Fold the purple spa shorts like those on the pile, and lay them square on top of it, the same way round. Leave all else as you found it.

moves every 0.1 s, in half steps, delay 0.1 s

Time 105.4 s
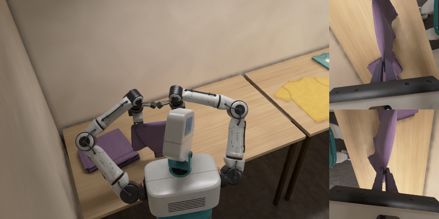C541 R494798559498596527490473596009e569754532 L447798555498597526509526404008e392764500

R457500485502506502500 L456500495500506502500
R475498491502504500500 L474498497
R492498497500502500500 L490498499
hold
hold
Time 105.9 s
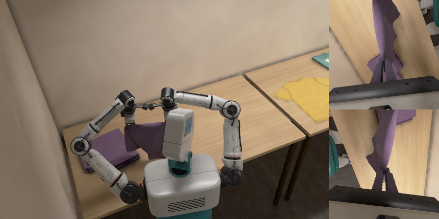C541 R487798557499596527494473596009e560752531 L439798555498597526506526404008e387768497

L500500500502502500500
hold
hold
hold
hold
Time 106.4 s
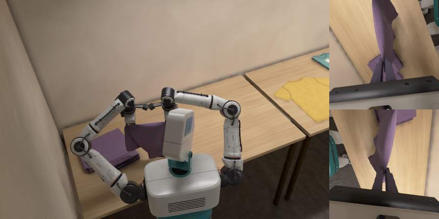C541 R487798557498596527493473596009e560752531 L439798555498596527506527404008e386768497

hold
hold
hold
hold
hold
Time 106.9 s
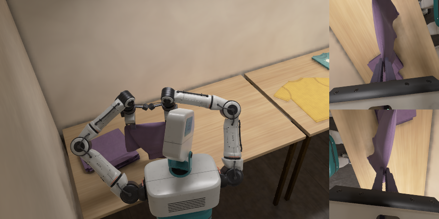C541 R487798557498596527493473596009e560752531 L439798555498596527506527404008e386768497

hold
hold
hold
hold
hold
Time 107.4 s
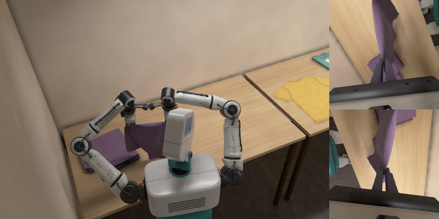C541 R487798557498596527493473596009e560752531 L439798555498596527506527404008e386768497

hold
hold
hold
hold
hold
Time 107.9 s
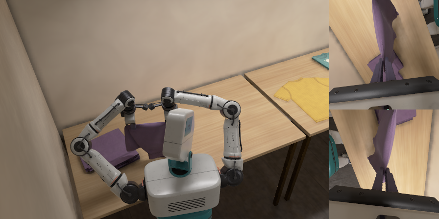C541 R487798557498596527493473596009e560752531 L439798555498596527506527404008e386768497

hold
hold
hold
hold
hold
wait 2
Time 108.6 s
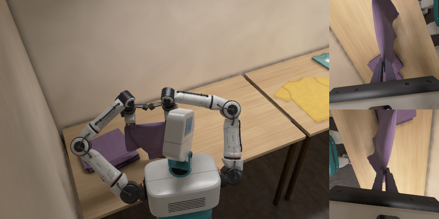C541 R487798557498596527493473596009e560752531 L439798555498596527506527404008e386768497

hold
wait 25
Le501492492
Le504478478
Le508468465
Le512464461
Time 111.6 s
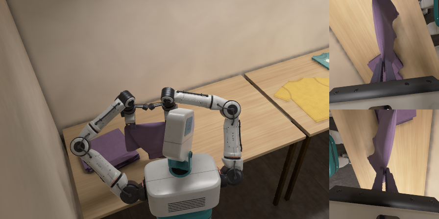C541 R487798557498596527493473596009e560752531 L439798555498596527506527404008e387766494

Le514464461
L500498500500500500500e518464462
Le521464460
Le525464461
Le527466461
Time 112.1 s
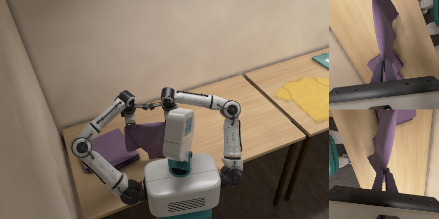C541 R487798557498596527493473596009e560752531 L439798555498596526506526404008e393754482

Le530468463
Le534468464
Le534470468
hold
hold
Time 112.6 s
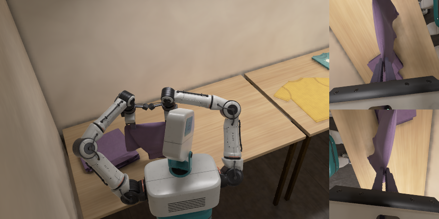C541 R487798557498596527493473596009e560752531 L439798555498596526506527404008e400747474

hold
hold
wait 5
B500500504
B500500515
B500500531
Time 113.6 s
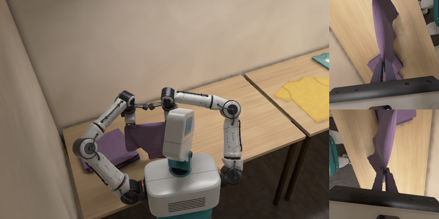C541 R487798557498596527493473596009e560752531 L439798554498596526506526404008e400747473

B500500546
L498500498 B500500557
R498500500 L498500498 B500500564
L498498498 B500500568
B500500568
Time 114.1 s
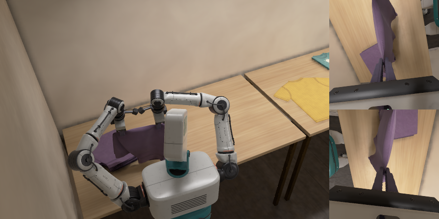C541 R469798553494596526476473593009e546752541 L423798541494596526523527406008e399747454

R500498498 B500500563
B500500554
L500500500500498500500 B500500542
B500500528
R502498502 L502500502 B500500512
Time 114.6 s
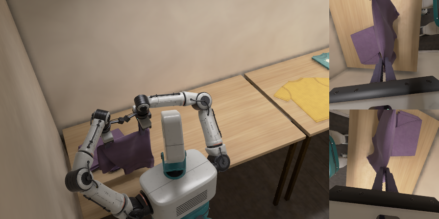C541 R448798542488596524455473585009e525752549 L406798521488596524545527415008e403747430

R504498502
L502498502
R500500500
hold
hold
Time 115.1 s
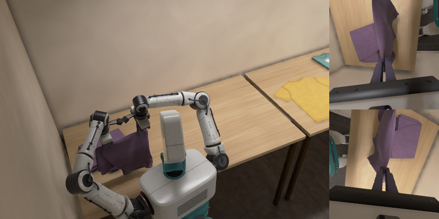C541 R448798542487596524454473585009e525752549 L405798520488596523546527415008e404747430

hold
hold
hold
hold
hold
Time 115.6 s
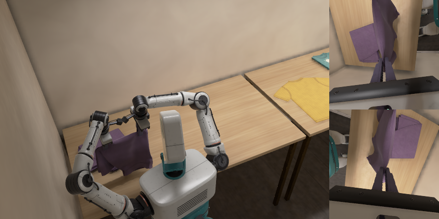C541 R448798542488596524454473585009e525752549 L405798520488596523546526415008e404747430

hold
hold
hold
hold
hold
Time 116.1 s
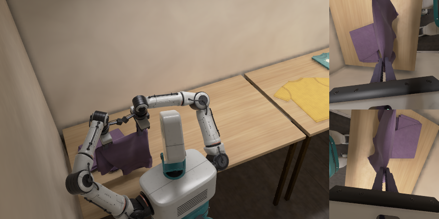C541 R448798542487596524454473585009e525752549 L405798520488596523546527415008e403747430

hold
hold
hold
hold
hold
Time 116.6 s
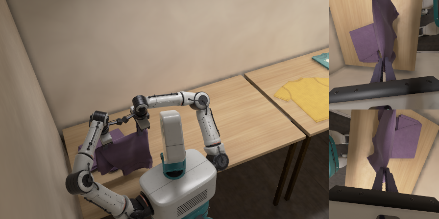C541 R448798542487596524454473585009e525752549 L405798520488596523546527415008e403747430

hold
hold
hold
hold
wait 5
R490500499498498502500 L490500497498498502500
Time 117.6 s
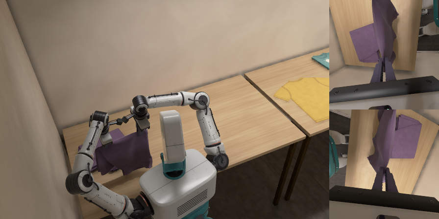C541 R448798542487596524454473585009e525752549 L405798520488596523546527415008e403747430

R480500498496496502500 L481500492496496504500e491506507
R474500499496494502500 L477502493494494503500e487508511
R474498501494494503500 L474502495494494503500e488506515
R473498505494496503500 L474502499491494505500e492504519
R473500509494496503500 L476502501491494507500e496502522
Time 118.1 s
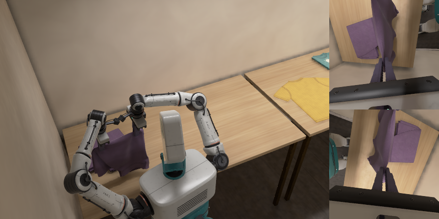C541 R442798542485597518452476584009e522754549 L400798519484597518548523416008e401748432

R472502513494494503500 L475504505491492507500e497502526
R474502517494494503500 L477504511493492505500e495502530
R475504525496494504500 L478506518493494505500e490508533
R476506532498496504500 L479510524e486512535
R478512536498498504500 L479516530498498504500e482518536
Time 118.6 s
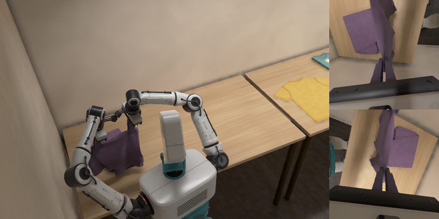C541 R434799547482598512448480583009e517757551 L394800522479597510552520417008e399749440

R478516538500498504500 L476518532498498504500e482520538
R480520538500498504500 L476522534498496504500
R482522536 L476526534
R482526530500498502500 L479528528500498504500
R485528526500498502500 L481530524
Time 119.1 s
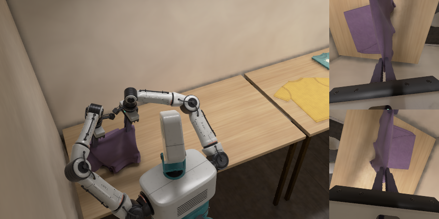C541 R428805557479597511448480583008e514762554 L388806531477597508553519417008e395754450

R487530523 L486530521
R490530521500500502500 L488532519500498502500
R490534515 L488534517
R490534513500500502500e503510510 L490532513500500504500e499504512
R493532511 L493532509e499504510
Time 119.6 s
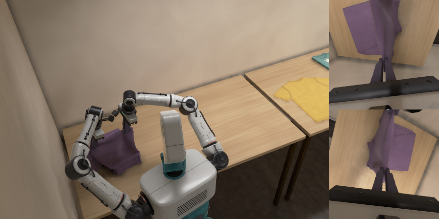C541 R424815562478597510447480583008e512768558 L384815537475597508553520418008e394757456

R497528510 L495530509e491512509
L495520506
R500504502
hold
hold
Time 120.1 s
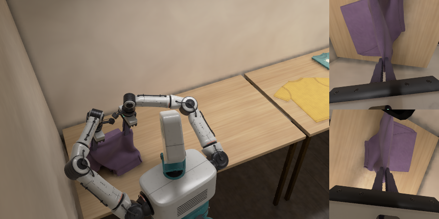C541 R424819564478597510447479583008e512769560 L383819538475596508553521417008e392759457

hold
hold
hold
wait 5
R495504507500498502500 L493504507498498502500
R490510515 L488508517
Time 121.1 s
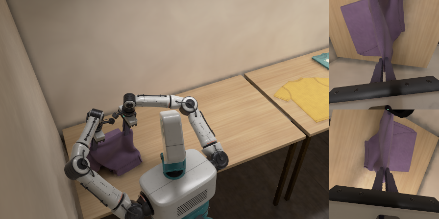C541 R423819564478597510447479582008e512770560 L383819538475596508553521418008e392759458

R488512519502500502500 L484514520
R486512521 L482514520498500502500
R485514524502500504500 L483514522
R485516528502500504500 L483516524498498504500
R485516528502498504500 L481518524
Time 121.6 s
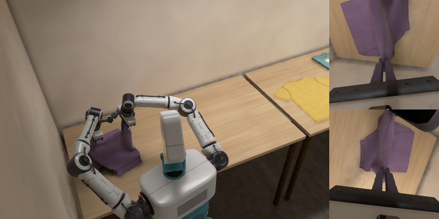C541 R420822569476596511448478582008e510772561 L379823544474596506553519417008e393762464

R483518526504498504500 L481518524498498502500
R481522528504500504500 L479520526498500502500
R479524530504500504500e490512501 L479524528500500504500e495526528
R479526530504500504500 L479526528
R481526530506500505500 L477528528504498504500
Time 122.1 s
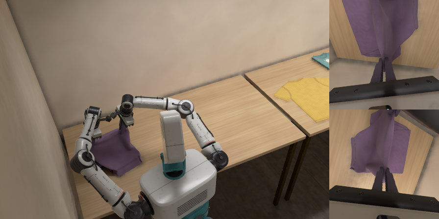C541 R415828576472595512448474581008e508777562 L375828551473596504553518417008e393767472

R480530532505498507500 L479530530506500505500
R481532530503498506500 L479534530504500504500
R480530532503500506500 L477534530504500504500
R480528534504500504500 L477534530504500504500
R480528532506498505500 L479532528506500503500
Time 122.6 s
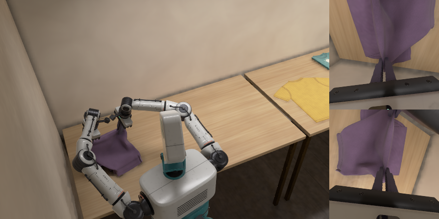C541 R409836584468593515449469580008e505782564 L369837559470595507553522418008e392773478

R481528530505498507500 L481530528506498503500
R482526530505500507500 L481528528506498505500
R483524528504500504500e492514499 L481528528506500505500
R485524528504500504500e492514499 L481526526
R485524528505500507500e494514503 L481524526506500503500
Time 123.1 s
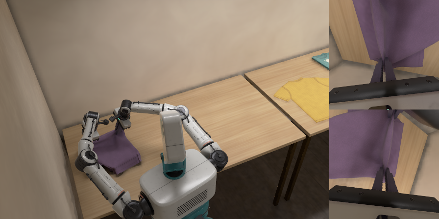C541 R404845593464592518449465579008e501789564 L363846568468594511552527419008e393781485

R485524526 L481524524
R485522526504500504500 L481522522506500503500
R485520526504500504500 L483520522506500505500
R487518525504498504500 L484516520
R489516523504500504500 L484514518504498502500
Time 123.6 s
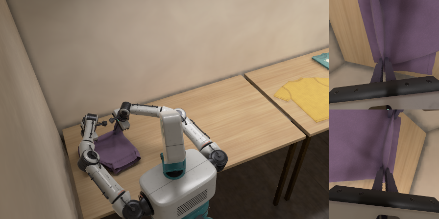C541 R400851599461590520450461578008e498794564 L359852574467593515551531420008e394786489

R490514519504500504500 L486514515504498502500e507508509
R493508511 L489508509
R499502508 L494502503502500502500
hold
hold
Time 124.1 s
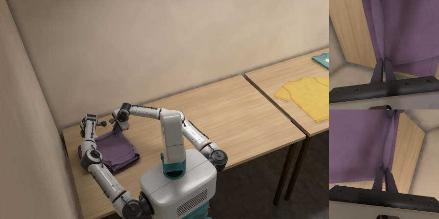C541 R398854602459589521451459577009e497796563 L358854577467593517551533421008e395788491

hold
hold
R499502506502500500500 L496502504
R497502510504502500500 L493502505502498502500
R495502511504502502500 L493504507504500502500
R494502513504500502500 L493504509504500504500
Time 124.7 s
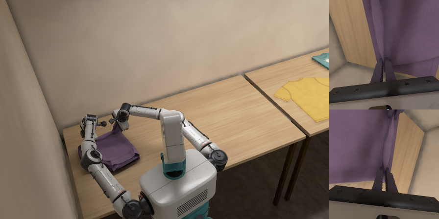C541 R397854603458588522451458576009e497797563 L357854578466592518551534421008e395788491

R494502515506500503500 L492504513
R494504513 L492504513504498502500
R494504513504502502500 L493504511506498503500
R494502513506502503500 L493502511
R495504511 L493504511504500502500
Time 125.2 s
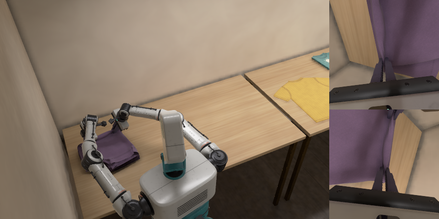C541 R396854605457587525452455575009e496798563 L356854580464591520551537422008e395789492

R497504510 L495504509
R497504508502500500500 L495502506502500502500
hold
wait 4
R500502500500500500500 L500502502
hold
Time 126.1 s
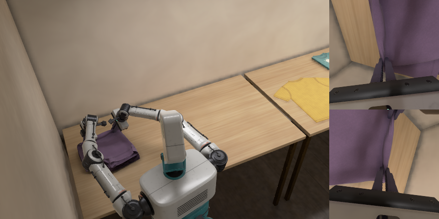C541 R396854606457586526453453575008e495798562 L355854582464591521550538422008e396790493

hold
R498502504 L498502502500500500500
R498502504500500500514 L498502502500500500514
R498502502500500500506 L500502502500500500507
hold
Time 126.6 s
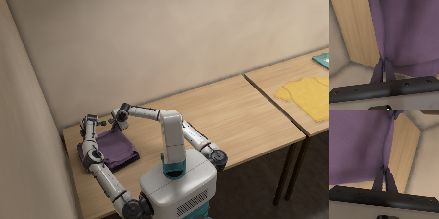C541 R396854606457587526453454575008e495798562 L355854581464591521550538422008e396790493

R500502502
hold
hold
R498504500500500500507 L500502500500500500507
R498504504502500502500 L498502502502500500500
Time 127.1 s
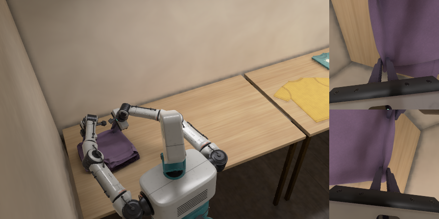C541 R396854606457586526453454575015e495798562 L355854582464591521550538422015e396790493

R497502508504500502514 L498502504504500502514
R497500508504500502500 L497500506504500502500
R498504504502500500506 L497504506502500502506
R497502506502500500500 L497502508
R496504504502498502506 L497504508502500500506
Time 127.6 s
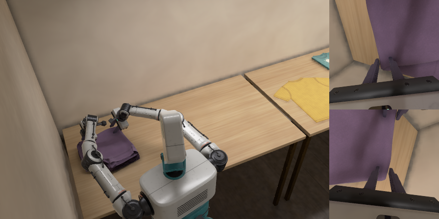C541 R395853608455585529454451574034e496798563 L355853583462589524549541423034e395789492

R493502505504500502500 L497502510504500500500
R495504506504500500500 L497502508504500502500
R493504507 L495504509504500502500
R493504509504500502500 L493504511504500502500
R493504509504500504500 L493504511504500502500
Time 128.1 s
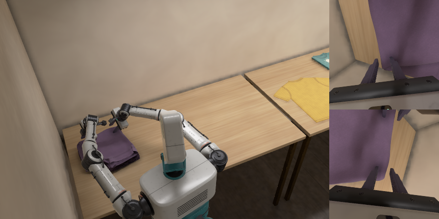C541 R394852609454583531454448572040e496798562 L354853585460588526549544425040e396790493

R493504511506500505500 L493502511506500503500
R491504511506500503500 L492504513506502503500
R491504511506500503500 L490504513506500505500
R491506511506498505500 L490504513506500505500
R491504511506500505500 L491502511506500505500e492510497
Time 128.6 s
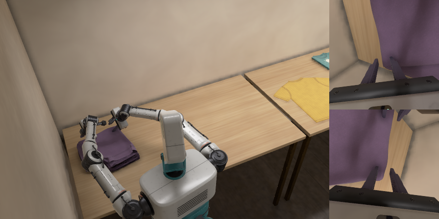C541 R392852612452581534456444570040e496798563 L352852587458586530547548426040e395790492

R491504511506500503500 L491502511506500503500
R493504507506500503500 L495502509506500503500
R495500506 L497496506
R495494506502500502500 L498492504
R496488504 L496486504502500500500
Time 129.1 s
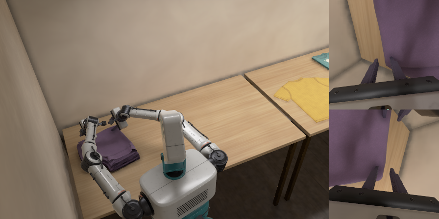C541 R391851614450578538457440567040e496798563 L351852589456583533546553428040e394791492

R498478502 L498480504
R498472500 L500474504502500502500
R498472500502500500500 L500472504
R498472500 L500470502
R498474500502500502500 L500470500
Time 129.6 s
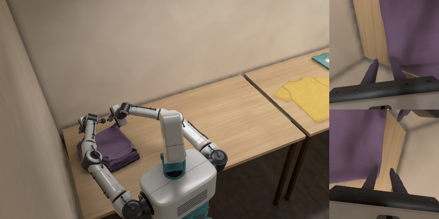C541 R391845614449577539458439567040e496796562 L350845590455583534545554429040e395789492

R500482500 L500482500
hold
hold
hold
R507500489496500496500 L509498491498500498500
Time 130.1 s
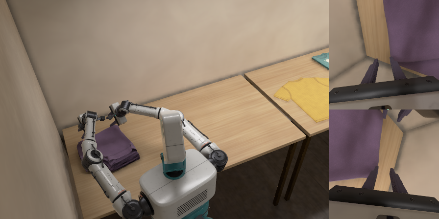C541 R391842614449576539458438566040e496795562 L351842590455583534545554429040e396788492

R515498478493500493500e502482498 L518496482495500493500
R517496472491500491500 L523494476493502491500
R521496470491502489500 L525494477491502491500
R522496464489502489500 L527496473489500489500
R524494463487502488500 L530496469489502489500e499482490
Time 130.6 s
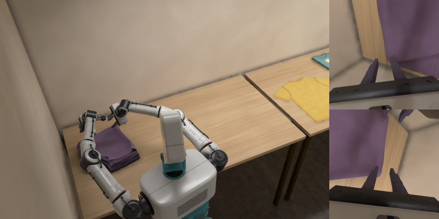C541 R394841608454582534455445570040e497791561 L355841585460587531548548426040e394786490

R525494461487500488500 L532494467489502489500
R527494457485500486500 L532492465487500488500
R527496459486502484500 L534494466487502487500
R525494457485502486500 L534494466487502487500
R525492457487502487500 L532494463487500487500
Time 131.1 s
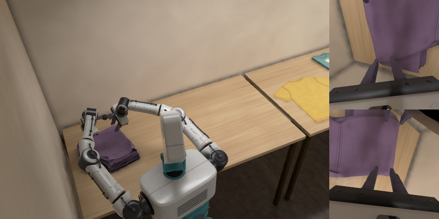C541 R402839596466591523450462577040e497788560 L365839575472594520551533421040e393781486

R529494461487502487500 L532494467487502487500
R527496461487502487500 L530494467487502487500
R525496461487500487500e495488489 L528494467487500488500
R524494464487500488500 L528494469489500491500
R522494468489502491500 L523496472491502491500e501490494
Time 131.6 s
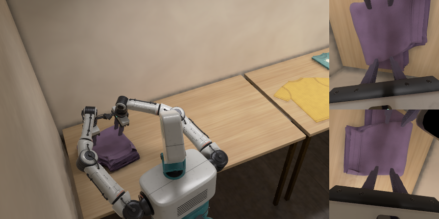C541 R408838586476596513447476581040e497785558 L373838567482598511553518417040e393780484

R519498472491502491500 L521496476491502491500
R517498476491500491500 L519496478491500491500
R510498485 L512498487
R502500496498500498500
L500500500
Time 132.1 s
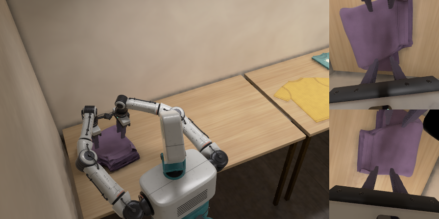C541 R413837579484598506446486583040e496784558 L378837561490599504554509416040e392779483

hold
R500502500 L500502502
R498508504502500500500 L500510504
R495516509504502500500 L497518508502500500500
R492522513504502500500 L497522512502500498500
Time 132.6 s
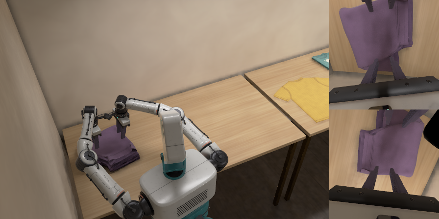C541 R413837579484599506446486583040e496785557 L378838561490599504554509416040e392779484

R492524515506500499500 L494524513502500498500
R492526517506500499500 L496528516502502498500
R492528517506500501500 L496530518502502498500
R490530515506500501500 L494530517504500498500
R490530517508502501500 L494530515
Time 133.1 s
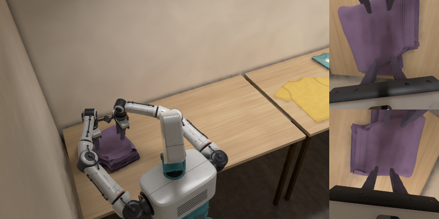C541 R411844584484598511447482583040e494788557 L377845565491599506553509416040e392784486

R490528515506502501500 L492528513504500500500
R490524515506500501500 L494524513
R492520513506500501500 L496522514502500498500
R495518509e494502497 L499518512
R497512506502500500500 L499512506
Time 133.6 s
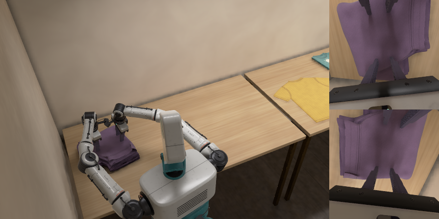C541 R408851588484597517448477582040e492792557 L375852569492599508553511416040e392789488

hold
hold
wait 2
L500500500
R500502500 L500502500
R500504500
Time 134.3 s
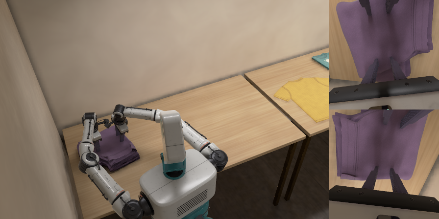C541 R408853588484597518448476582040e492792557 L375854570492599508553511416040e392789489

L500504502
R500504502 L500504502
hold
L500502500
R498502500 L500504500
